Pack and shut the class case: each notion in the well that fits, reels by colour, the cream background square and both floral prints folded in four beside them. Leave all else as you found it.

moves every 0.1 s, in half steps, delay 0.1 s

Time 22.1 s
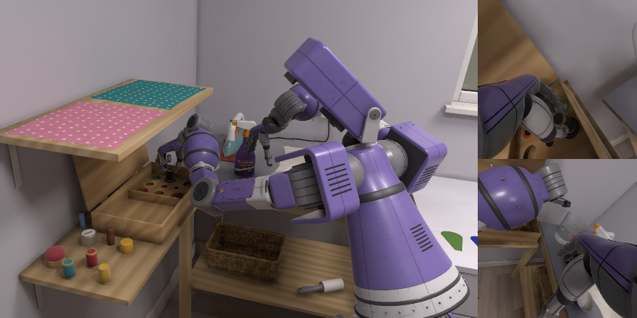C523 R523625543500600500441500580096t515488623i521606624m504606625r487607622e587583580 L446655572493600502596507474021t516473625i524437625m507437625r490457555e489639497

L498508500
L500506500
L500506500
L500506500
L500508500e495498495
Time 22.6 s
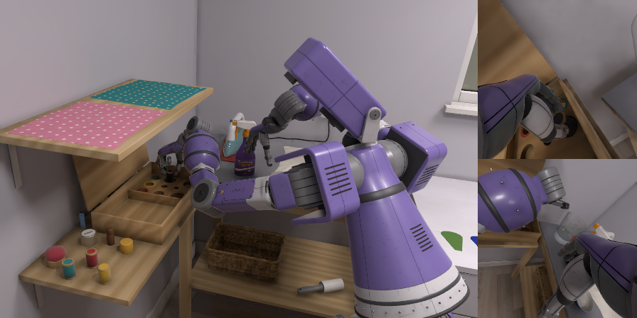C523 R523625543500600500441500580096t515488623i521606624m504606625r487607622e587583580 L446657572493600502596507474021t516473625i524437625m507437625r490457555e489640496

Le495498495
hold
hold
Lt500495499i499503499m500503499
Lt499500500i500501500m500501500
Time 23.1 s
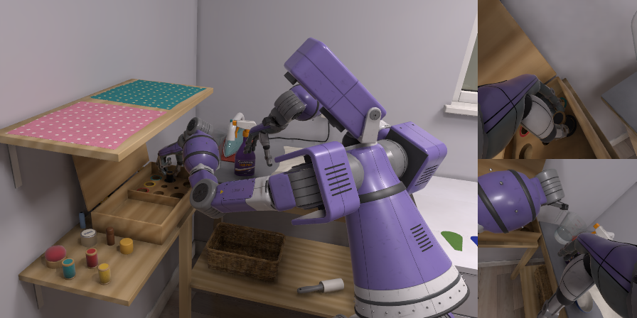C523 R523625543500600500441500580096t515488623i521606624m504606625r487607622e587583580 L446658572493600502596507474021t516473625i524437625m507437625r490457555e488640496

Lt500501500i500499500m500499500
Lt500501500i500498500m500498500
Lt500502500i500497500m500497500
Lt500503500i500497500m500497500
Lt500505500i500494500m500494500r500502504
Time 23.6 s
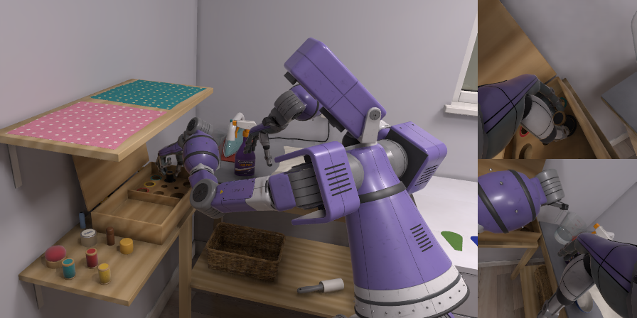C523 R523625543500600500441500580096t515488623i521606624m504606625r487607622e587583580 L446658572493600502596507474026t516475625i524434626m507434626r490457555e488640496

Lt500502500r500503506
Lr500503507
Lt499499500i499499500r500501506
Lr500500505
hold
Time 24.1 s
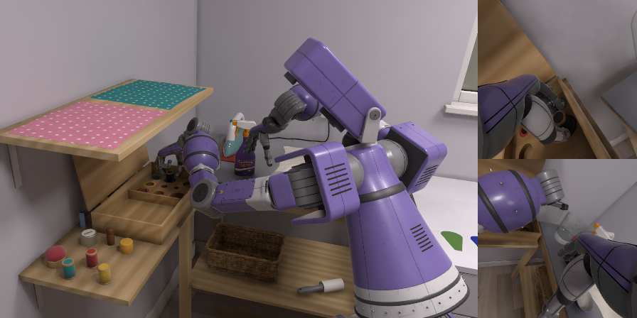C523 R523625543500600500441500580096t515488623i521606624m504606625r487607622e587583580 L446658572493600502596507474034t515478625i524429626m507429626r490460563e488640496

hold
hold
L500488500
L500472498
L498458486501500504500
L495452468501500508500
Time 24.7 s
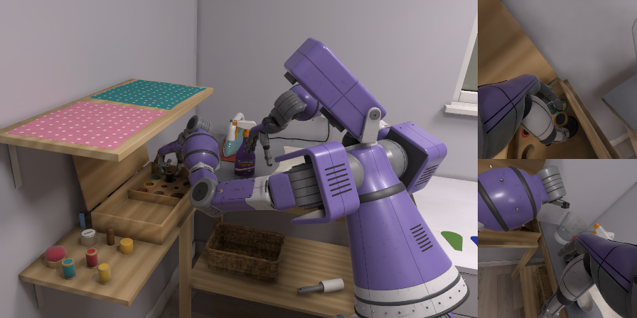C523 R523625543500600500441500580096t515488623i521606624m504606625r487607622e587583580 L446655571493600502596507474034t515478625i523429626m507429626r490460566e488639496

L492460443504500512500
L488474421504500514500
L485486411501500510500
L484492407501500506500
L484496407501500504500
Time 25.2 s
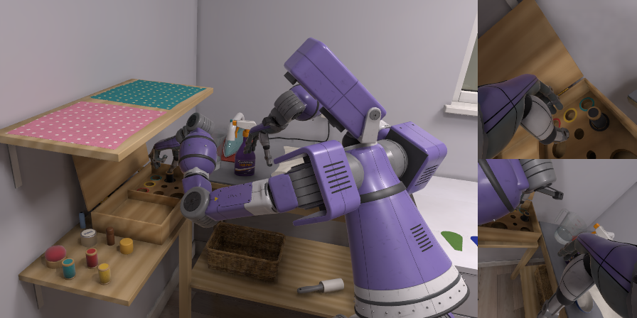C523 R523625543500600500441500580096t515488623i521606624m504606625r487607622e587583580 L443646556483598505595518474034t515478625i523429626m507429626r490460566e483641482

L484498407e485504411
L484496405500500502500e486498407
L484496405
L483500410
L481500412
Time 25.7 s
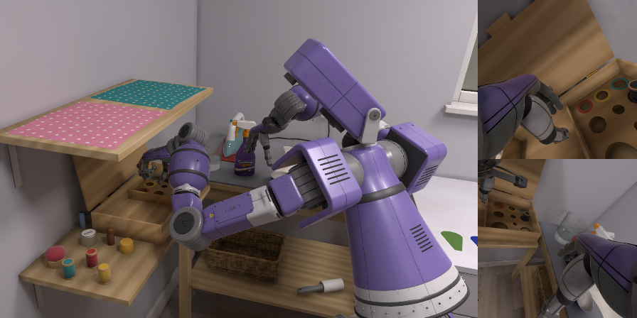C523 R523625543500600500441500580096t515488623i521606624m504606625r487607622e587584580 L439645531480598506594521474034t515478625i523429626m507429626r490460566e479643458

L477502412498498498500
L475504413497496496500
L473504413
L468502410499496494500
L467500412499496494500
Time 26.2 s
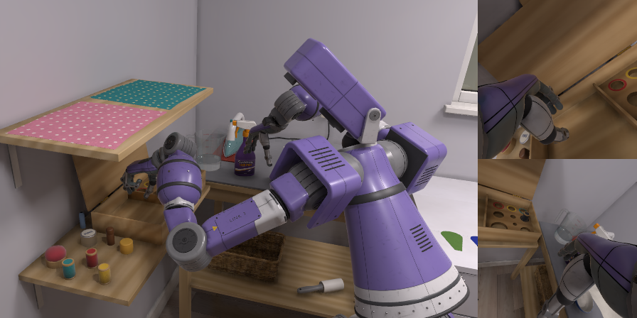C523 R523625543500600500441500580096t515488623i521606624m504606625r487607622e587584580 L432646507481598505595519476034t515478625i523429626m507429626r490460566e482639435

L465502414497496492500
L465508416496498488500
L464512420496498486500
L472522435497500490500
L481530454497500492500
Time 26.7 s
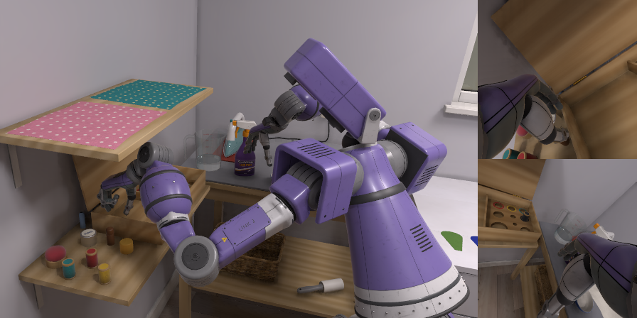C523 R523625543500600500441500580096t515488623i521606624m504606625r487607622e587584580 L423647485490599503597510478034t515478625i523429626m507429626r490460566e487639422

L490528473
L496522488
L499514496
hold
hold
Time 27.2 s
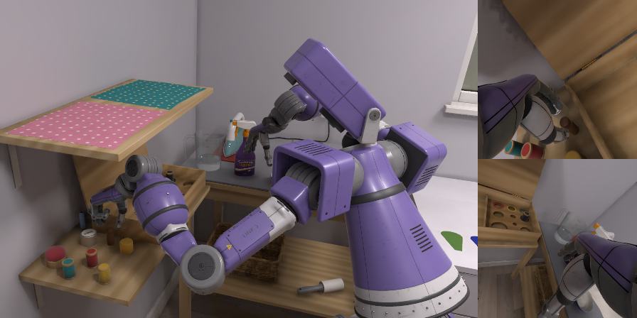C523 R523625543500600500441500580096t515488623i521606624m504606625r487607622e587584580 L421653478494600502597507477034t515478625i523429626m507429626r490460566e490643421

hold
L498508500
L498518500
L500524500
L500522500
L500514500
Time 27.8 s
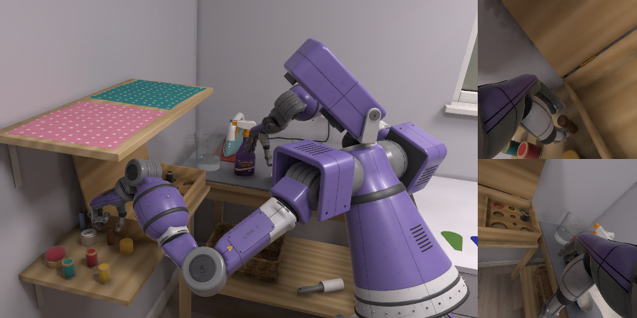C523 R523625543500600500441500580096t515488623i521606624m504606625r487607622e587584580 L421656478494600502597507477034t515478625i523429626m507429626r490460566e491644421

hold
hold
hold
Lt500493500i500506500m500506500
hold
Li500506500m500506500
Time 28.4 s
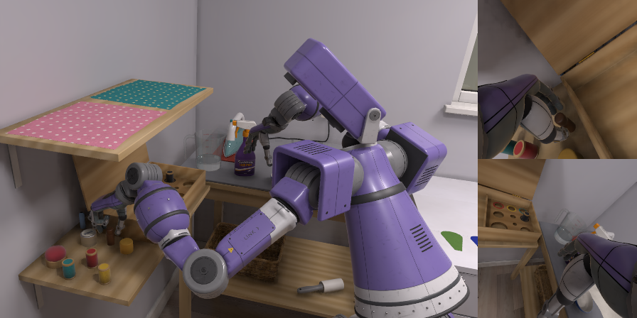C523 R523625543500600500441500580096t515488623i521606624m504606625r487607622e587584580 L421658478493600502597507477028t515475625i524432626m507431626r490460566e492645421

Lt500494500i500506500m500506500
Lt500495500i500506500m500506500
Lt500494500i500506500m500506500
Lt500499499i500501499
Lt501494498i500503499m500502499
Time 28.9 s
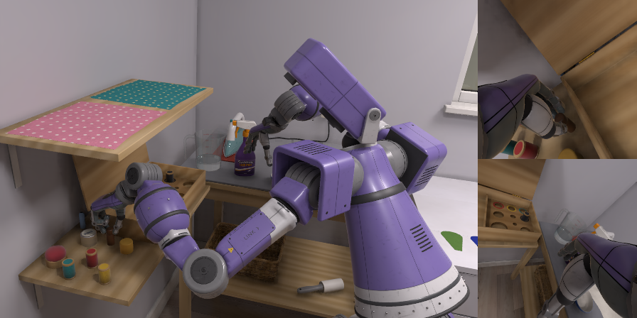C523 R523625543500600500441500580096t515488623i521606624m504606625r487607622e587584580 L421658478493600502597507477015t515469625i524439626m507439626r490460566e492645421

Lt501489496i499505498m499504497r500500497
Lt501488497
Lr500500497
Lr500500497
hold
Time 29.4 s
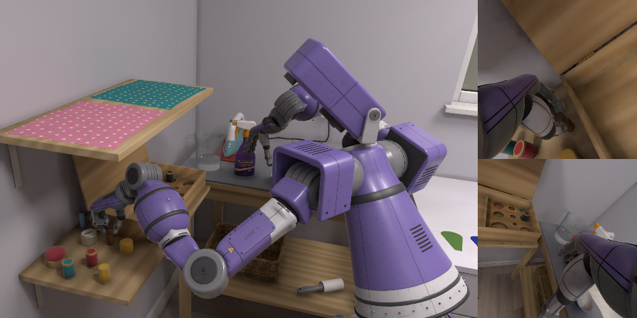C523 R523625543500600500441500580096t515488623i521606624m504606625r487607622e587584580 L421658478493600502597507477013t515467624i524438626m506440625r490460563e492645421

Lt501491497i499506498r500500497
hold
L500494500r500499497
L500484500
L500468500
L500452500r500499498
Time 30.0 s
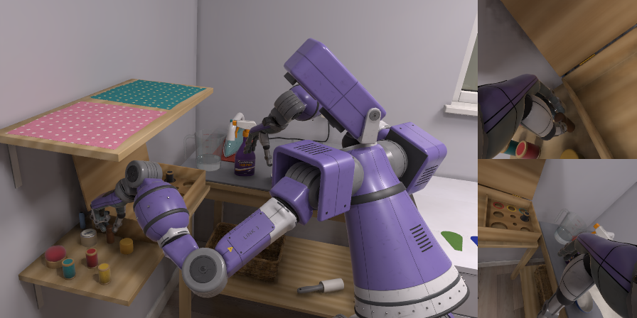C523 R523625543500600500441500580096t515488623i521606624m504606625r487607622e587584580 L421656478494600502597507477013t515468624i524439625m506440625r490459558e492644421

L504442501501500506500
L511438504503500518500
L516448514505500523500r500499499
L522462529505502521500
L525476547504504516500
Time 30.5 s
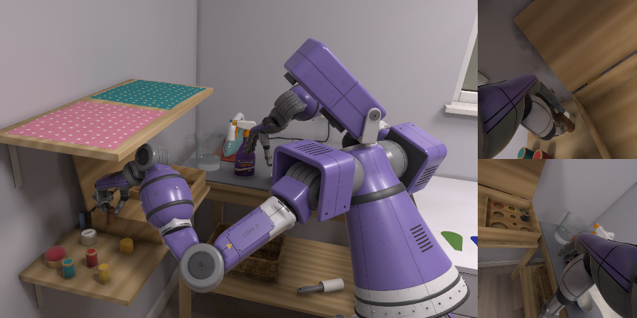C523 R523625543500600500441500580096t515488623i521606624m504606625r487607622e587584580 L423641480481598505596520478013t515468624i524439625m506440625r490458556e490641420

L525488563501504510500
L525496573501504504500
L526500579
L524502577
L522500578
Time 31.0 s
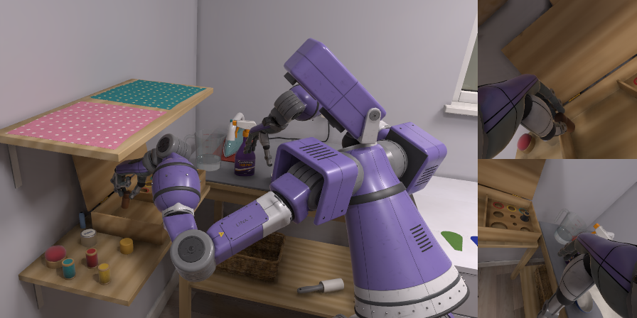C523 R523625543500600500441500580096t515488623i521606624m504606625r487607622e587584580 L430639498475597506593526475013t515468624i524439625m506440625r490457555e485636424

L519500576
L517502576502502498500
L518502578499502496500
L519502576
L519504576500500498500
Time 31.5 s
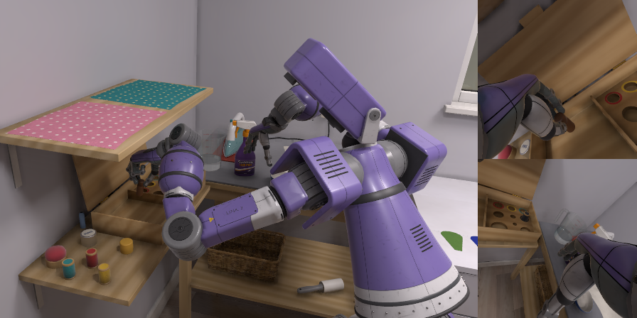C523 R523625543500600500441500580096t515488623i521606624m504606625r487607622e587583580 L435639518477597506594524475013t515468624i524439625m506440625r490457555e478636442

L522506578500500498500
L519506576499500496500
L517506574499500494500i499506498m501503499
L513508573499500492500
L511514575499502490500
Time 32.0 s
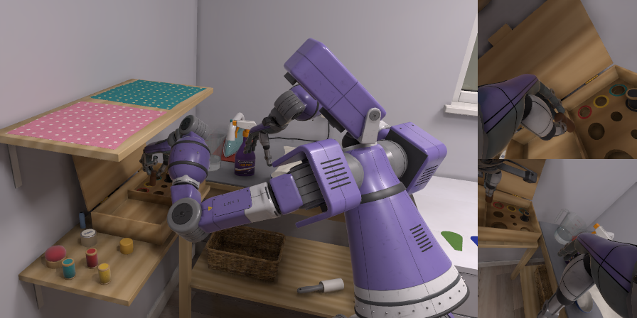C523 R523625543500600500441500580096t515488623i521606624m504606625r487607622e587583580 L440641538481598505595520475013t515468624i524439625m506440625r490457555e478639464

L510520579498502486500
L509526575496500484500
L507532564496500486500
L506536540
L505536521
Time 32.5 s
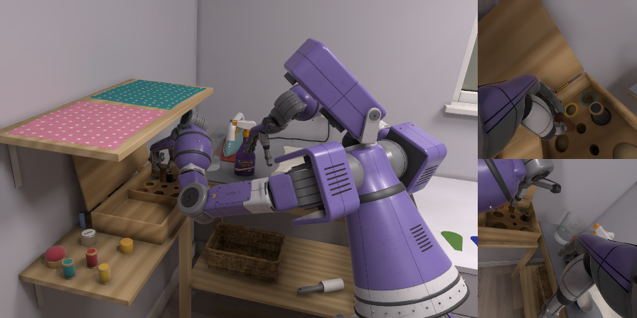C523 R523625544500600500441500580096t515488623i521606624m504606625r487607622e587583580 L443648557493600501596507474013t515468624i524439625m507440625r490457555e481638484

L503528510502500500500
L501516504
L500508502
hold
L500500500
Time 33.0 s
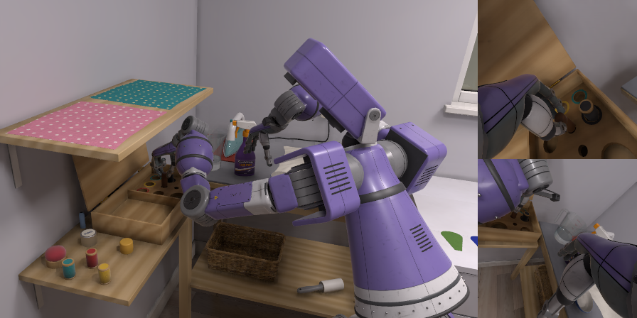C523 R523625543500600500441500580096t515488623i521606624m504606625r487607622e587584580 L443653559493600502596507474013t515468624i524439625m507440625r490457555e483640485

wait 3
L500502498
L500504498
L498506500
L498506500
L500508500
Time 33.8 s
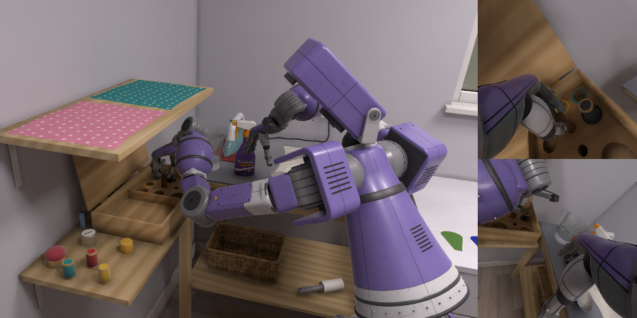C523 R523625543500600500441500580096t515488623i521606624m504606625r487607622e587584580 L443654559493600502596507474013t515468624i524439625m507440625r490457555e483641485

L500506500
L500506500
L500506500
L500508500
L500508500
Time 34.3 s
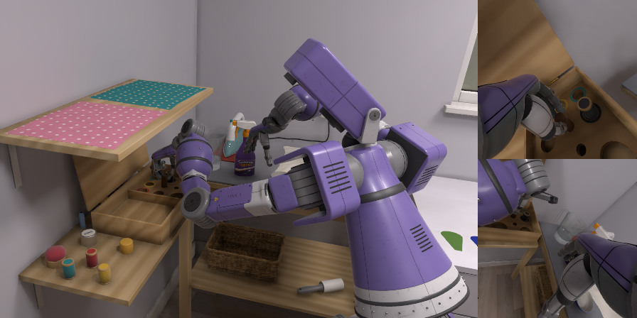C523 R523625543500600500441500580096t515488623i521606624m504606625r487607622e587584580 L443656559493600502596507474013t515468624i524439625m507440625r490457555e483642484

L500506500
L500504500
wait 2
Lt501495499i499503499m500501500
Lt500501500i500501500m500501500
Li500499500m500499500
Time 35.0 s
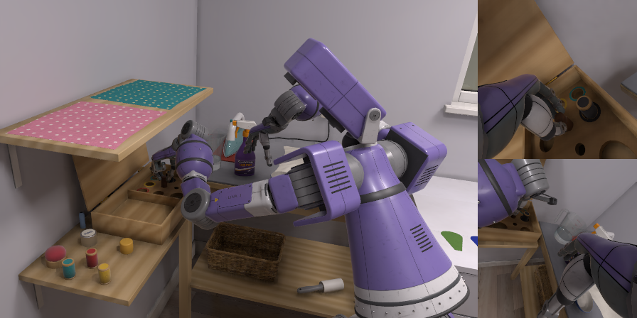C523 R523625543500600500441500580096t515488623i521606624m504606625r487607622e587584580 L443656559493600502596507474014t515468624i524439625m507439625r490457555e484642484

Lt500502500i500498500m500498500
Lt500502500i500497500m500497500
Lt500502500i500497500m500497500
Lt500505500i500494500m500493500r500501504
Lr500501505
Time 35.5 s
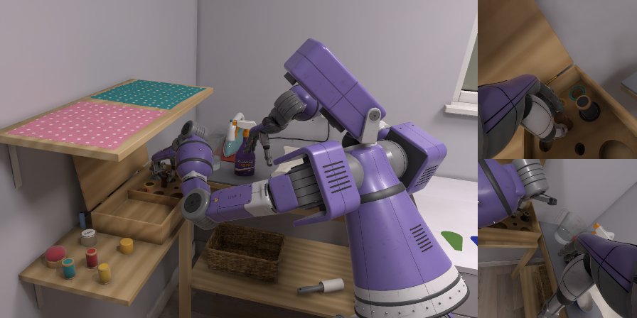C523 R523625543500600500441500580096t515488623i521606624m504606625r487607622e587584580 L443657559493600502596507474021t515471624i524435625m507436625r490457555e484642484

Lr500501505
Lr500501506
Lr500501505
Li499500500r500501504
hold
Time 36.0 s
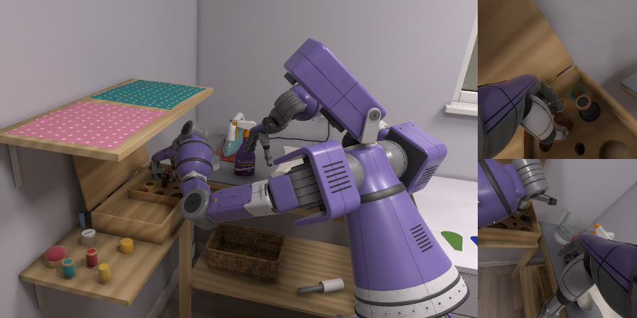C523 R523625543500600500441500580096t515488623i521606624m504606625r487607622e587584580 L443657559493600502596507474029t514475624i524431625m507431625r490459564e484642484

Lm499500500
Lr500500501
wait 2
L500488500t501506500i500495500m500495500
L500474498t501509500i500492500m500492500e492482501
L501460490501500504500
L498454476501500508500
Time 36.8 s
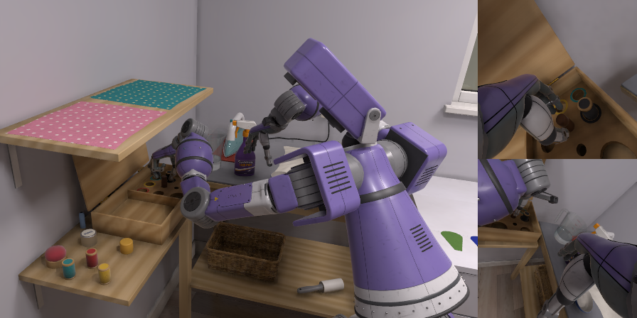C523 R523625543500600500441500580096t515488623i521606624m504606625r487607622e587583580 L443654559493600502596507474038t515480624i523427625m506427625r490460566e483641484

L501460451504500512500
L503474427504500516500m500499500
L500490415504500512500
L495496414501500506500
L491500414500502502500
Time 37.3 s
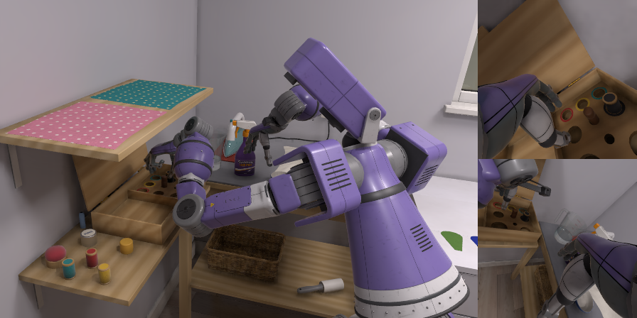C523 R523625543500600500441500580096t515488623i521606624m504606625r487607622e587583580 L443646544483598505595518474047t515484624i523423625m506422625r490460566e480641471

L487500413500504502500
L489500411500504502500e499486397
L491500412e503478396
L493500414
L493498412498502498500
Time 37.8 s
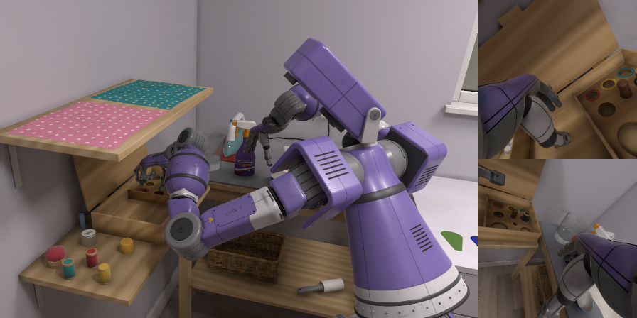C523 R523625543500600500441500580096t515488623i521606624m504606625r487607622e587583580 L440646521480598507594521472047t515484624i523423625m506422625r490460566e479639445

L493500414497502496500
L491500412497502494500e529474411
L491502414497502492500e537506436
L489504415497502492500
L489506413497500492500
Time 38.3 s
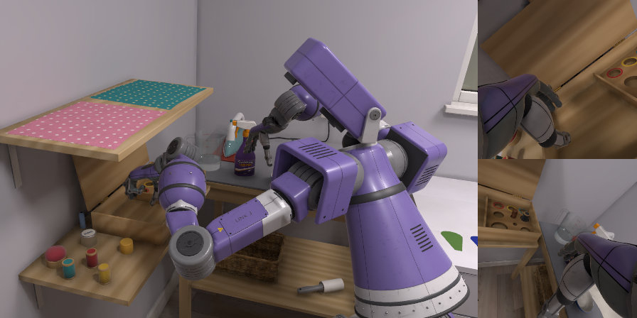C523 R523625543500600500441500580096t515488623i521606624m504606625r487607622e587583580 L438645498484599506594517470047t515484624i523423625m506422625r490460566e486634421

L489512413497498490500
L490524417494498489500
L491536425494500487500
L492542443497500490500
L492542463497498494500
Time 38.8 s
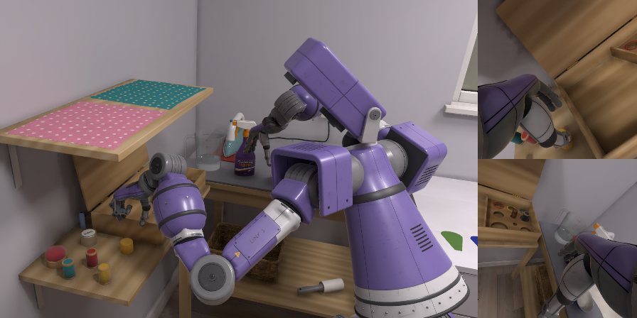C523 R523625543500600500441500580096t515488623i521606624m504606625r487607622e587583580 L436650476493600503595508469047t515484624i523423625m506422625r490460566e497645415

L493536479
L495526491
L498514498
hold
hold
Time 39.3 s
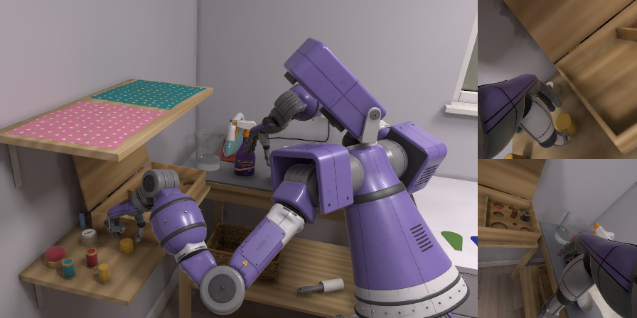C523 R523625543500600500441500580096t515488623i521606624m504606625r487607622e587583580 L434658471495600502595505469047t515484624i523423625m506422625r490460566e502650413

hold
L496508501
L492518501500502500500
L494522503
L496522503
L500514500
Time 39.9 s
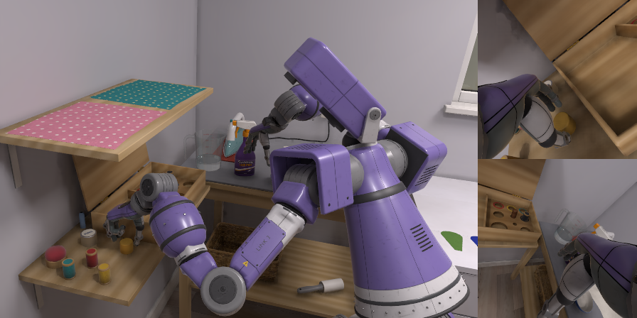C523 R523625543500600500441500580096t515488623i521606624m504606625r487607622e587583580 L434661471495600502595505469047t515484624i523423625m506422625r490460566e502650413

hold
hold
hold
Lt500495500i500505500m500505500
hold
Lt500495500i500505500m500505500
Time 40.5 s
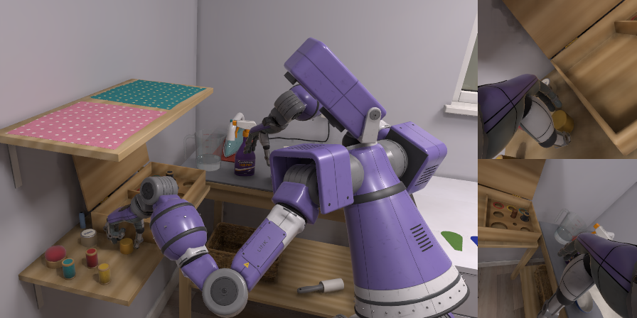C523 R523625543500600500441500580096t515488623i521606624m504606625r487607622e587583580 L434663471495600502595505469045t515484624i523424625m506423625r490460566e503651413

Lt499496500i500505500m500505500
Lt499496500i500505500m500505500
Lt500496500i500505500m500505500
Lt500496500i500505500m500505500
Lt500501500i500501500m500503500
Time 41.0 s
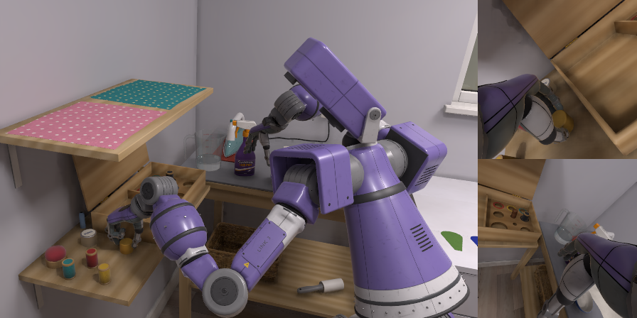C523 R523625543500600500441500580096t515488623i521606624m504606625r487607622e587583580 L434663471495600502595505469031t515477625i523432626m506431626r490460566e503651413

Lt500496499i500502499m500502499r500500499
Lt501490498i500503499m500503498r500500497
Lt501488497i500504499m500503498
Li499505499m500505498r500500497
Lt501490498r500500497
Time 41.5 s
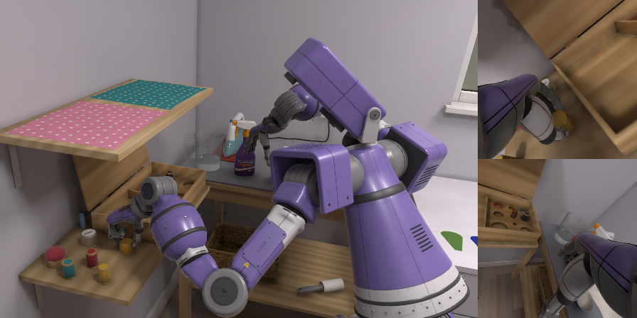C523 R523625543500600500441500580096t515488623i521606624m504606625r487607622e587583580 L434663471495600502595505469028t515475624i524433625m506432625r490460563e503651413

L500494500
L500482500r500500497
L500466502
L500450502r500499497
L501438506501500508500
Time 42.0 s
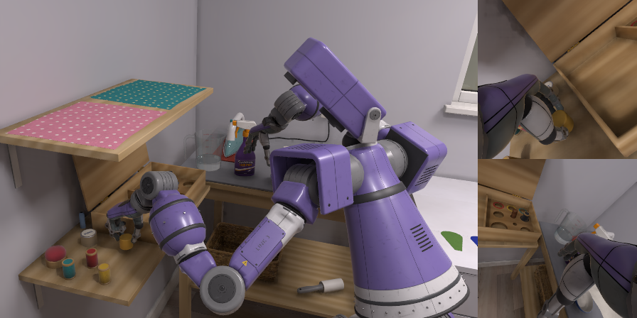C523 R523625543500600500441500580096t515488623i521606624m504606625r487607622e587583580 L434658471495600502595505469028t515476624i523433625m506432625r490459559e502650414

L504434514505498518500
L507446533507498519500t500490498r500499498
L509466559506500515500
L507486576503500510500
L508492584503500506500
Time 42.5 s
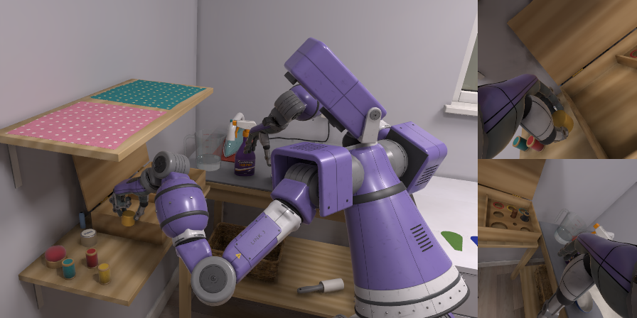C523 R523625543500600500441500580096t515488623i521606624m504606625r487607622e587583580 L435645481483598506594518470028t515475624i523433625m506432625r490458556e496645415

L508494582
L508500582500502502500
L506504580
L501504579502500498500
L501504577501500496500
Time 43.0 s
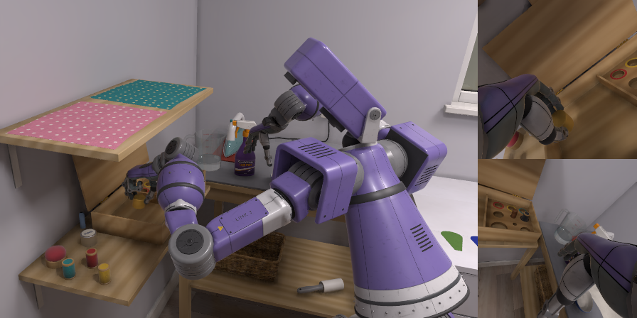C523 R523625543500600500441500580096t515488623i521606624m504606625r487607622e587583580 L436645502480598505593520470028t515476624i523433625m506432625r490458556e484632422

L504508580
L504510584499500496500
L506508584499500496500
L508508584499500494500
L508512582497502492500
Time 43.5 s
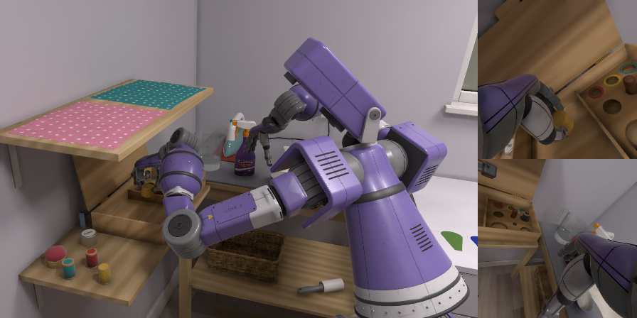C523 R523625543500600500441500580096t515488623i521606624m504606625r487607622e587583580 L438647524485599505594516470028t515475624i523433625m506432625r490458556e478636444

L506516580497502490500
L506520582496500486500
L508526570496500488500
L507534547499500494500
L504536524
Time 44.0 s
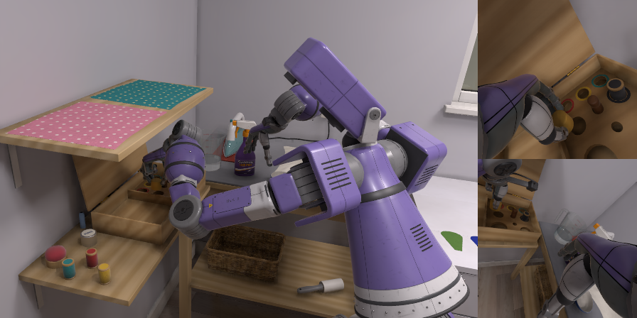C523 R523625544500600500441500580096t515488623i521606624m504606625r487607622e587583580 L440652544495600501595505469028t515475624i523433625m506432625r490458556e478639468

L501528508
L503518504
L502508502
hold
hold
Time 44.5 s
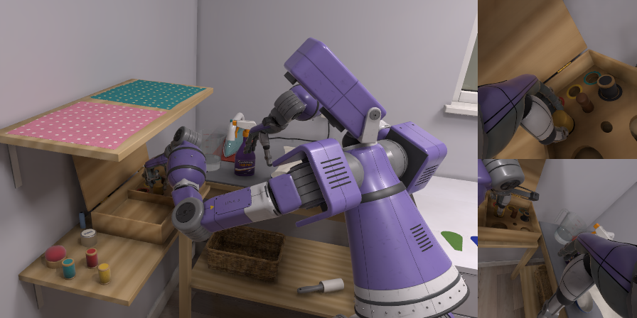C523 R523625543500600500441500580096t515488623i521606624m504606625r487607622e587583580 L441658546495600502595506469028t515475624i523433625m506432625r490458556e480642470

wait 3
L500498498500500498500
L500500498
L500502498
L500506500
L500506500
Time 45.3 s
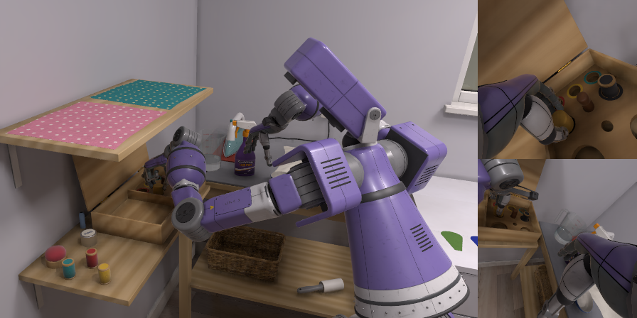C523 R523625543500600500441500580096t515488623i521606624m504606625r487607622e587583580 L440658545496600501595505469028t515475624i523433625m506432625r490458556e480642469

L500508500
L500508498
L500500500
L500498498
hold
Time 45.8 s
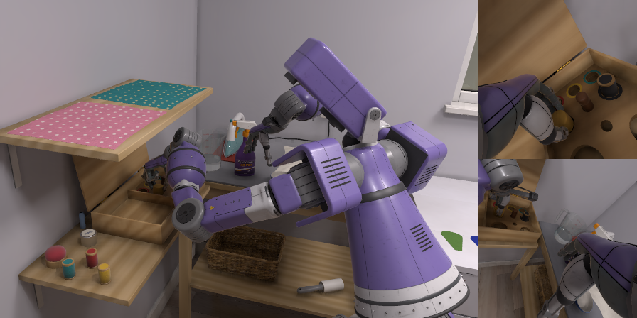C523 R523625543500600500441500580096t515488623i521606624m504606625r487607622e587583580 L440658546496600501595505469028t515476624i524433625m506433625r490458556e480642469

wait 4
L500500500
hold
L500500502
L498500502
L498502502
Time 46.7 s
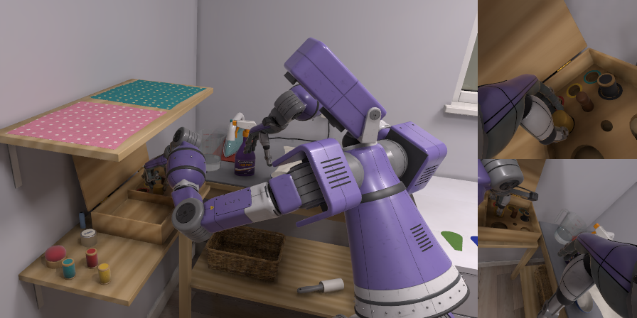C523 R523625543500600500441500580096t515488623i521606624m504606625r487607622e587583580 L440658546496600501595505469028t515476624i524433625m506433625r490458556e480642469

L500504500
L500506500
L500506500
L500506500
L500506500
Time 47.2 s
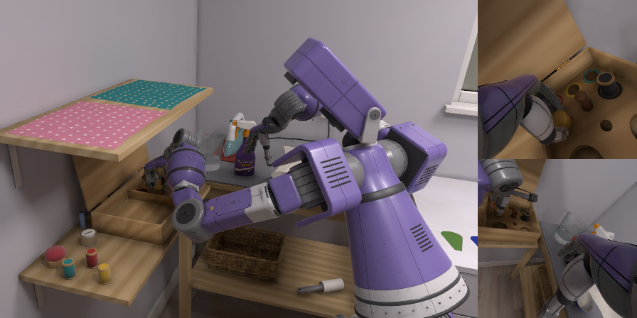C523 R523625543500600500441500580096t515488623i521606624m504606625r487607622e587583580 L440660546496600501595505469028t515476624i524433625m506433625r490458556e480643469

L500506500
L500506500
hold
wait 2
Lt501495499i500503499m500502499
Lt500499500i500501500m500501500
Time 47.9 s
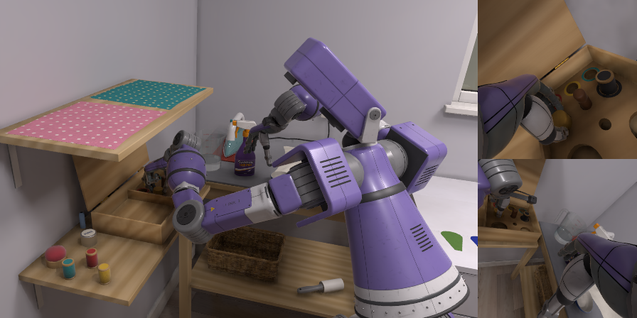C523 R523625543500600500441500580096t515488623i521606624m504606625r487607622e587583580 L440661546496600501595505469028t515476624i524433625m506433625r490458556e480643469

Lt500501500i500499500m500499500
Lt500501500i500498500m500498500
Lt500502500i500497500m500498500
Lt500503500i500497500m500497500
Lt500505500i500494500m500495500r500501503
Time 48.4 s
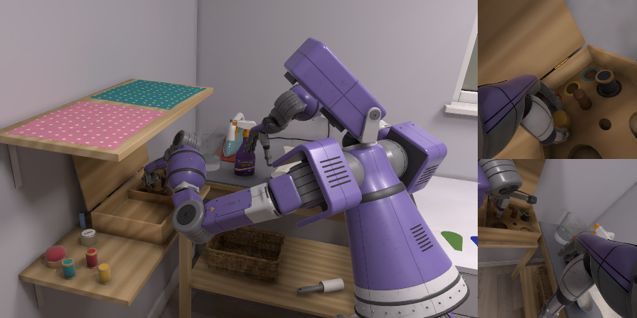C523 R523625543500600500441500580096t515488623i521606624m504606625r487607622e587583580 L440661546496600502595505469032t515478624i524431625m506430625r490458556e480643469

Lt500503500m500495500r500501505
Li500496500r500502506
Lr500501506
Lr500501505
hold
